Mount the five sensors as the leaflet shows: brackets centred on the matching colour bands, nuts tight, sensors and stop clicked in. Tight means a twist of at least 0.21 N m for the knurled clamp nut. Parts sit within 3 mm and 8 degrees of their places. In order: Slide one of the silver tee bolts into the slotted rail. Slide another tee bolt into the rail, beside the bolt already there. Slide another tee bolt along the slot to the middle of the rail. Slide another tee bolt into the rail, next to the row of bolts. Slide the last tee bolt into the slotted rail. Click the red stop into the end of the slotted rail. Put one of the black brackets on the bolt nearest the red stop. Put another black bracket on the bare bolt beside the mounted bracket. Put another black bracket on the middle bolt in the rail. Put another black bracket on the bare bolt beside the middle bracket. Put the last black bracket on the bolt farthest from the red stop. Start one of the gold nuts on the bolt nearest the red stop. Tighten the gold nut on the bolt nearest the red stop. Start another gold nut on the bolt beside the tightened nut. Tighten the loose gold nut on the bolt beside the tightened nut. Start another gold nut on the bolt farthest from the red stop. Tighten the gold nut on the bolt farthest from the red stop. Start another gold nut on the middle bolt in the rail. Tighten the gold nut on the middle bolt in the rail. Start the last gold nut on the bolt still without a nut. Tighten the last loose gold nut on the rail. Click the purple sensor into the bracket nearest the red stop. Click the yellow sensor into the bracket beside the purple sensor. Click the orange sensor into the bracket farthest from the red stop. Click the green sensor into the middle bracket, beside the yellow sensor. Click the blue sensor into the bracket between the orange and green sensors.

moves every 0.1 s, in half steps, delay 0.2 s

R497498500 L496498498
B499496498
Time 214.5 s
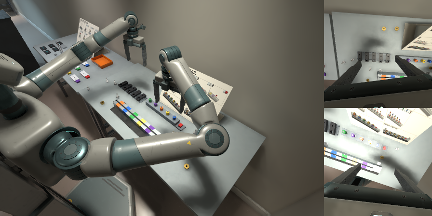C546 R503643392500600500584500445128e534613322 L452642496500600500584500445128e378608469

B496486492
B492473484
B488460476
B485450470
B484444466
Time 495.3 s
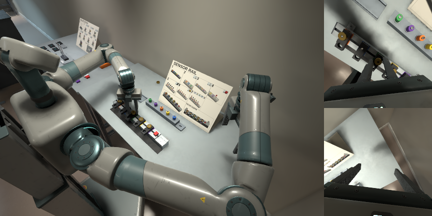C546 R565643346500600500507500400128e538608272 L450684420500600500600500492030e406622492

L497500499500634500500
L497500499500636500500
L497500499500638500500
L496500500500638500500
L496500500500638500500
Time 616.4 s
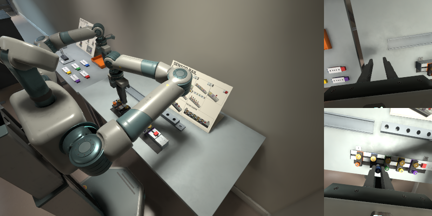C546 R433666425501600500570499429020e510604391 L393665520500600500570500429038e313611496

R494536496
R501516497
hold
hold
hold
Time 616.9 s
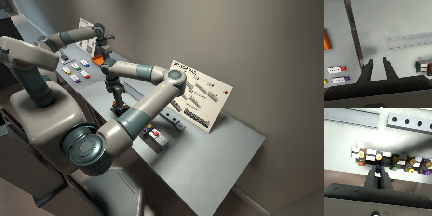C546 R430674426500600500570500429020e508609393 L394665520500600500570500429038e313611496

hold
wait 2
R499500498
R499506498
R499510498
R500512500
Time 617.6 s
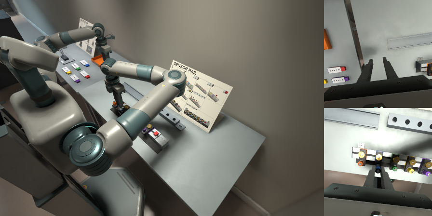C546 R430675426500600500570500429020e508609394 L393665520500600500570500429038e313611496

R501512497
R501512497
R500512496
R499512498
R499512498
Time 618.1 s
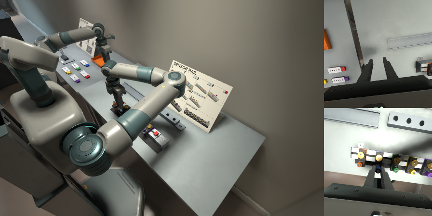C546 R430678426500600500570500429020e508611394 L393665520500600500570500429038e313611496

R499512498
R500510496
R500510496
R500512496
R499512498
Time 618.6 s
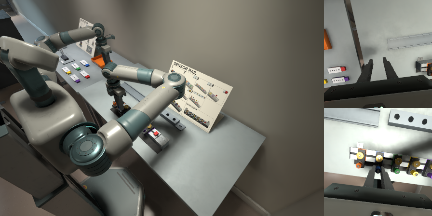C546 R430681426500600500570500429020e508613394 L393665520500600500570500429038e313611496

R499512498
R499512498
R500512496
R500512496
R501512497
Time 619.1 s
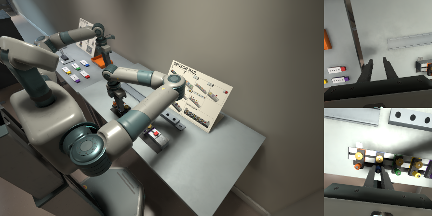C546 R430684426500600500570500429020e508616394 L393665520500600500570500429038e313611496

R499514498
R498496496
hold
hold
hold
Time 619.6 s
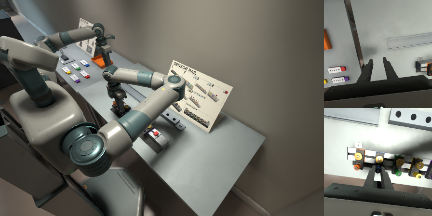C546 R430685426500600500570500429020e508616394 L393665520500600500570500429038e313611496

hold
hold
hold
R498494496
hold
hold
R501498497
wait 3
R498498496500500500518
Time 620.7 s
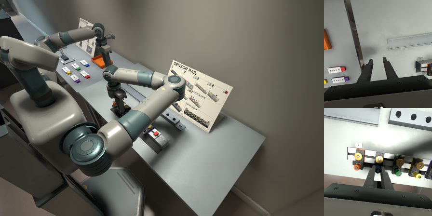C546 R430685426500600500570500429020e509616394 L393665520500600500570500429038e313611496

hold
hold
R501498497
R501490497
R501470497
R509448487
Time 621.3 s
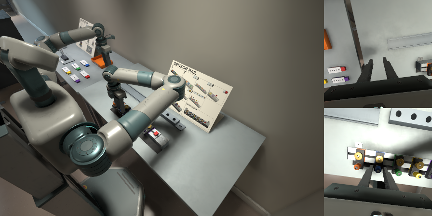C546 R430685426500600500570500429038e508616394 L393665520500600500570500429038e313611496

R533432462
R560430434
R583438410
R596450395
R600458389
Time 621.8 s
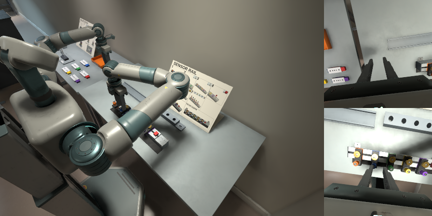C546 R437672419500600501570501429038e517607385 L393665520500600500570500429038e313611496

R601460386e587480366
R601460386e579478354
R602458383e571482342
R603460385e564490330
R597460392e550492330
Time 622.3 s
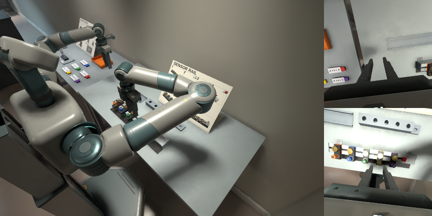C546 R459663395500600501570501429038e537603353 L393665520500600500570500429038e313611496

R587464403
R569470421
R544482448
R524490471
R509496487
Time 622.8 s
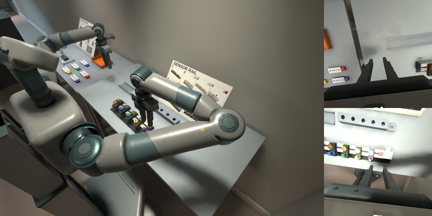C546 R479655374499600501570501429038e545602321 L394665520500600500570500429038e313611496

hold
hold
hold
hold
hold
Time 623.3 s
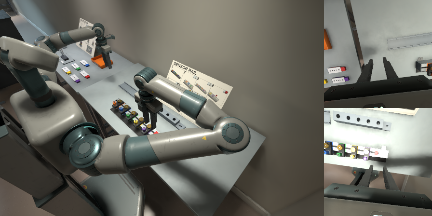C546 R481654372500600500570500429038e545602319 L393665520500600500570500429038e313611496

hold
hold
hold
hold
hold
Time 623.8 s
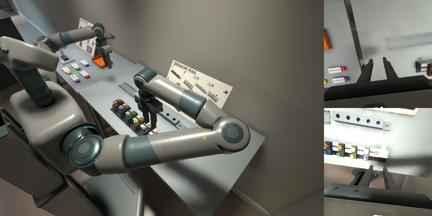C546 R481654372500600500570500429038e545602319 L393665520500600500570500429038e313611496

done
